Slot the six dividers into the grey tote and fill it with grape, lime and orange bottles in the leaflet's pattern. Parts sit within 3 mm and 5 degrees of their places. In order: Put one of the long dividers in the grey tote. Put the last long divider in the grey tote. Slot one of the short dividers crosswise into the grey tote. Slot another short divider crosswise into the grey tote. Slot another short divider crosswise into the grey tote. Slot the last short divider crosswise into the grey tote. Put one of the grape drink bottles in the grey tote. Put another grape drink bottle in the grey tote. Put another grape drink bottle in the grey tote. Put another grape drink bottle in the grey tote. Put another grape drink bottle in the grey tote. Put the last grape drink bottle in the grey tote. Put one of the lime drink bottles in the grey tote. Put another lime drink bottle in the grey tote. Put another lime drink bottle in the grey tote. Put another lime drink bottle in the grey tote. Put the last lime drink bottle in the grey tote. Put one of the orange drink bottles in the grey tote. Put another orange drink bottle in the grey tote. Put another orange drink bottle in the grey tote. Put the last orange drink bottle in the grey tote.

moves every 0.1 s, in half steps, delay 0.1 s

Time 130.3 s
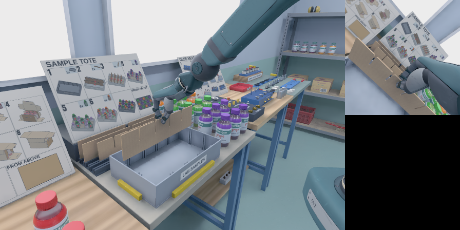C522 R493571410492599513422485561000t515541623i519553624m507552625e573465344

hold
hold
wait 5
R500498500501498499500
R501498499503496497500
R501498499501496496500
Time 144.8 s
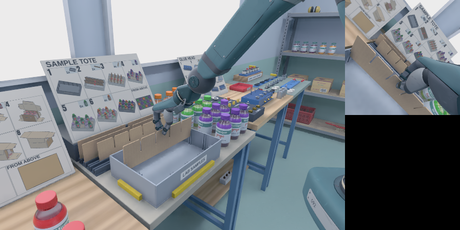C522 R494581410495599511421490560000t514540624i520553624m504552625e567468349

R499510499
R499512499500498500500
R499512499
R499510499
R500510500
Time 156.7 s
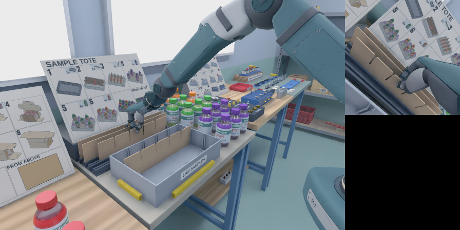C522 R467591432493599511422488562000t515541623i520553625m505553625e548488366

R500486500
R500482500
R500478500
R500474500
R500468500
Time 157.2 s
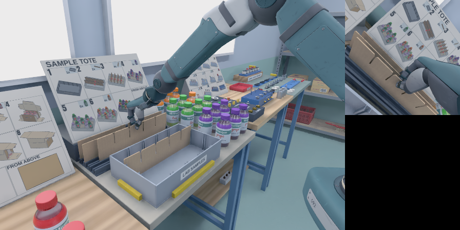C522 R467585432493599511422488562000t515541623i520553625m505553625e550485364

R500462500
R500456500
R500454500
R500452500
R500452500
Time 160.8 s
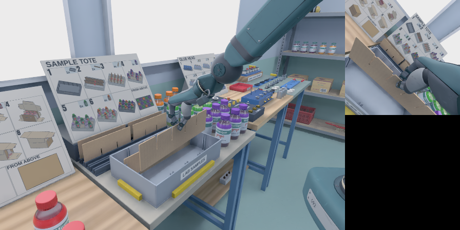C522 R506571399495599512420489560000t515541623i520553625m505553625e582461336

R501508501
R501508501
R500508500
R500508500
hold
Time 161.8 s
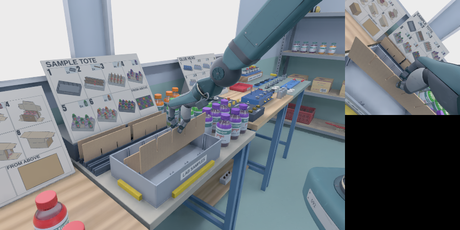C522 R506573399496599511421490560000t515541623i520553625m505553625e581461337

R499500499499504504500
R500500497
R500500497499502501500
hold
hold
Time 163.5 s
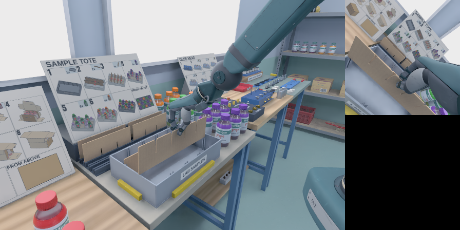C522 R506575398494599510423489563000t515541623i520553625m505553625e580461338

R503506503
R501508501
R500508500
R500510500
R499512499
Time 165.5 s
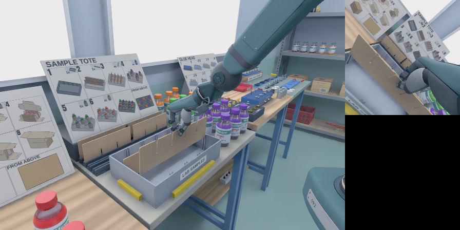C522 R507575399496599512420489559000t515541623i520553625m505553625e579462339

R497498508
R499500510
R499500510
hold
R500500503500500500500
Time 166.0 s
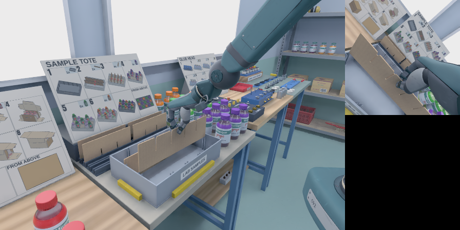C522 R506575400496599513420490559000t515541623i520553625m505553625e579462339

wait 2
R503502500
R504504499
R504504499
R503508500
R501510501
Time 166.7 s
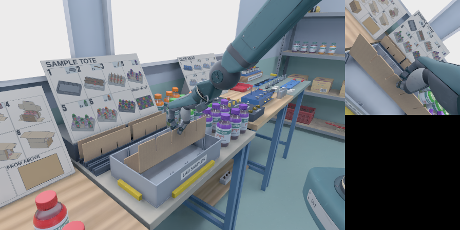C522 R506575400496599512420490559000t515541623i520553625m505553625e579462339

R503512503
R504512501
R501500501
hold
hold
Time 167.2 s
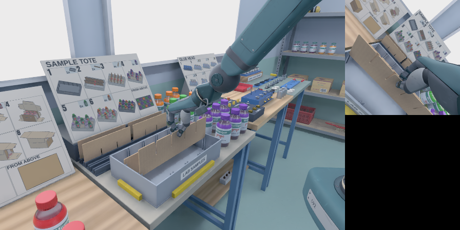C522 R506576400496599512420490559000t516541623i520553625m505553625e578462340

hold
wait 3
R500502500
R500504497
R501506496
R500506494500498500500
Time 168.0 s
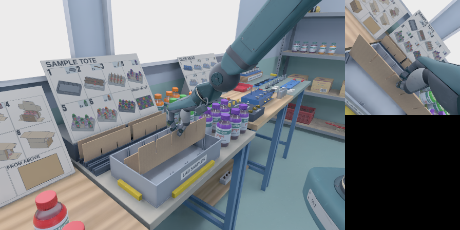C522 R506576400496599512420490559000t515541623i520553625m505553625e578462340

R499508496
R500510497
R501510499
R501510499501500501500
R501512499
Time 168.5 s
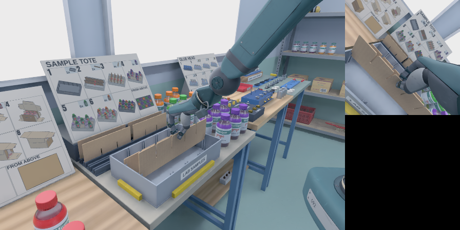C522 R506579399496599512420490559000t515541623i520553625m505553625e577463340

R500512497
R499512499499500501500
R499510499
R500510500
R500512500500500500500
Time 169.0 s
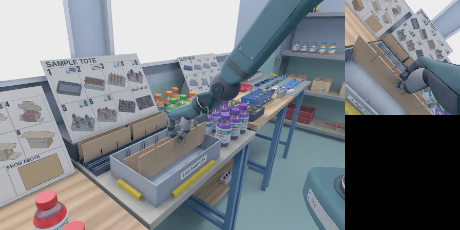C522 R506582399495599513420489559000t515541623i520553625m505553625e575463342

R499512499
R500510497
R500510497
R499512499
R499512499t502527487i499480490m499489495
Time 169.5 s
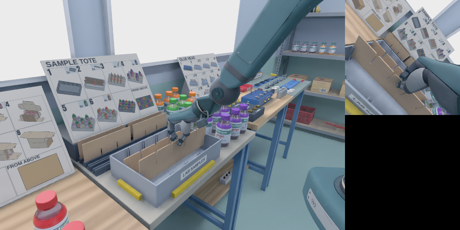C522 R506585398495599512420489559000t515541623i520553625m505553625e573465344

R500512500
R500512500i499481491m500491496
R499510499i498483492m501494497
R499510499
R501510499501500501500i499479490m501493496
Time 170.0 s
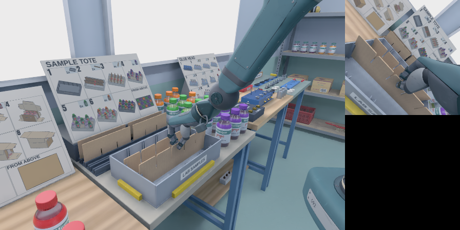C522 R506588398495599512420489559000t515541623i520553625m503553625e571465346

R500510500i501477488
R500508500i500478489m501492496
R500506500i498481491m501492496
R499506499
R499506499
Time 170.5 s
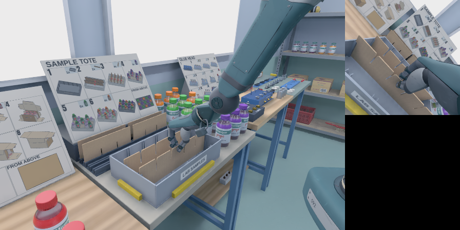C522 R506590398494599513420488559000t515541623i521553625m503553625e570466347

R500506500
R500506500
R500506500
R500510500
R500500500
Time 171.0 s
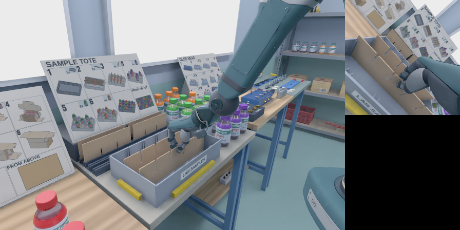C522 R506591399494599513420487559000t515542623i521553625m503553625e569467348

hold
Rt502526487i498480490
hold
Ri498481490
Ri497483492
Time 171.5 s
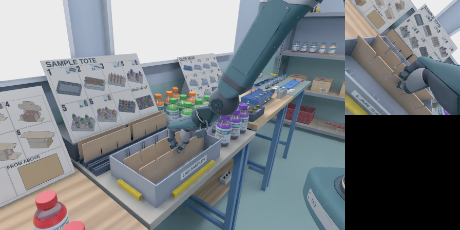C522 R506591399494599513420488559000t516541623i523553625m503553625e569467348

Rt500515494i498491496m501495498
R500500497t501501500i503498500m500499500
Rt502498500i506501500m500502500
Rt501496500i503503500m500504500
Rt500493500i501507500m500508500
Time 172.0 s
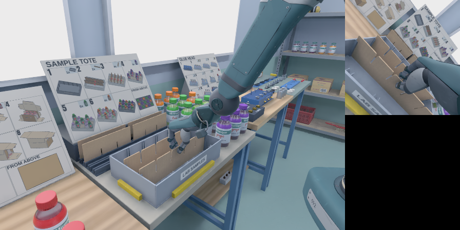C522 R506591398494599513420488559001t515539624i523555626m503555626e569467347

R500496500t500492500m500507499
R500492500t500496501i498504500m500504500
R500488500
R500484500
R500482500m501499500
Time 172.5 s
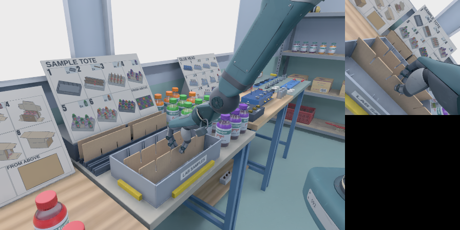C522 R506589398494599513420488559014t515532625i521562626m503562626e571466346

R500480500
R500476500
R500470500499502501500
R501462499
R503454500499502501500
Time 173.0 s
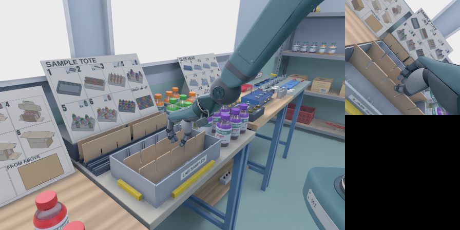C522 R506582398494599513421488560014t515533625i521562626m504561626e574464343

R503450500499502501500
R501452499497502500500
R501454499497504500500
R501460499
R501470499499502501500
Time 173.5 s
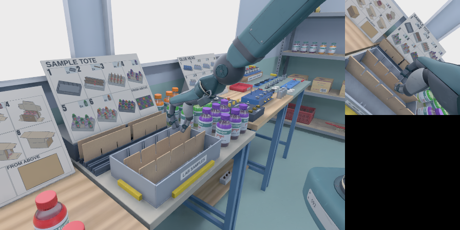C522 R507569398493599511422488562014t515533625i521562626m504561626e583460335

R500482500
hold
hold
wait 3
R499502499
hold
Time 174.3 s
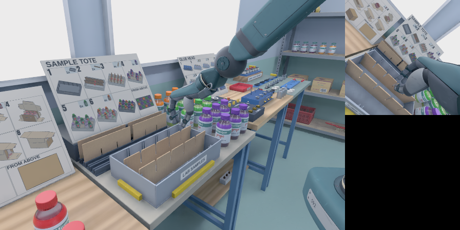C522 R507566398493599510423488562014t515533625i521562626m504561626e586460333

hold
hold
R507496507500504503500
R514490514499508504500
R527482524497516506500
R537478537496522510500
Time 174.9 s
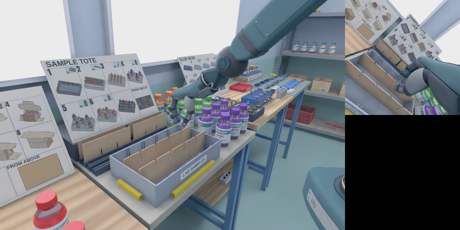C522 R508565399492599510425487565014t515533625i521562626m504561626e586460333

R543474542497526511500
R545472545497526511500
R550474549497526508500
R554476554500526508500
R555478555503522506500
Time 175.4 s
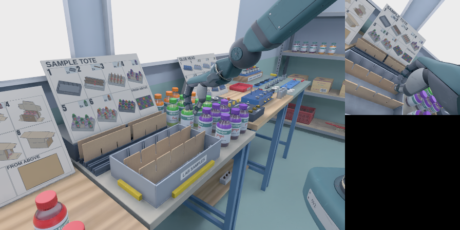C522 R519559410484598510443483580014t515533625i521562626m504561626e591459330

R554480554506516500500
R554484554508510494500
R555490555510506490500
R555494558511502486500
R555496558513498482500
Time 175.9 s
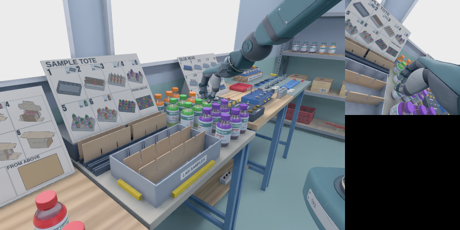C522 R532554424487598517454479586014t515533625i521562626m504561626e593459330

R554498556514496480500
R554498556514496480500
R554498556513496479500
R553498558511494477500
R553498558511494477500
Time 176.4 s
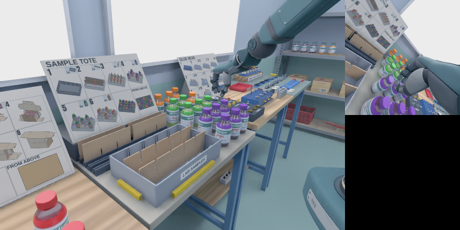C522 R546553440503596528447477582014t515533625i521562626m504561626e591460336

R553498555511494480500
R553498555510494479500
R554498556510494479500
R554498556510494479500
R554498556508494477500
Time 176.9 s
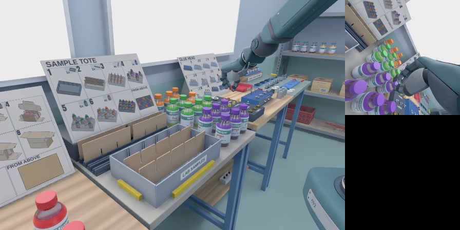C522 R560552456520590538439481577014t515533625i521562626m504561626e591461345

R553498555508492477500
R553500555508492477500
R551500554508494477500
R547500549507494479500
R537498537506494483500
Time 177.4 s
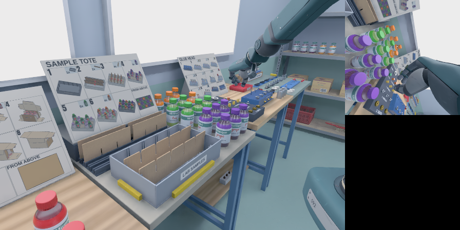C522 R574552472535581546431490571014t515533625i521562626m504561626e591465354

R523498523504496490500
R513498510
R506500503501500499500
hold
hold
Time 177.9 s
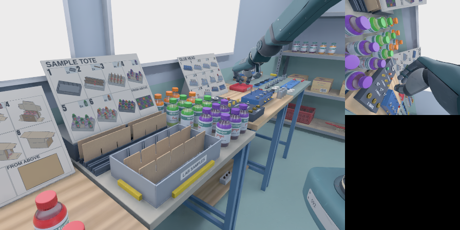C522 R580551478541577550428494569014t515533625i521562626m504561626e592466358

hold
B501500505
B503500514
B505500525
R496498499 B506500535
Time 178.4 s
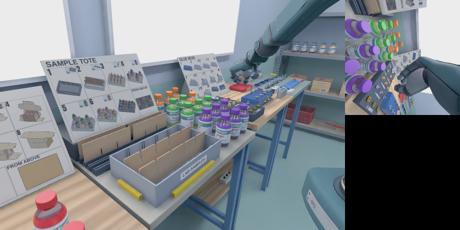C522 R573551476539577551425494566014t515533625i521562626m504561626e589466358

B508500543
B510500551
B512501559
R497500500 B513501566
B513501571
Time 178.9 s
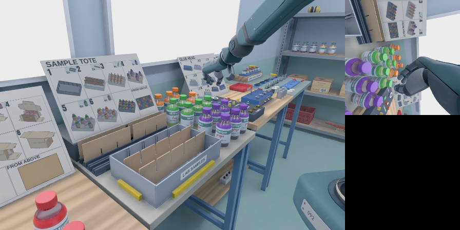C522 R541551467529577557415493552014t515533625i521562626m504561626e580466353

B514501575
R500500500500500500500 B515501578
B516501579
R499500498 B516501580
B515501580
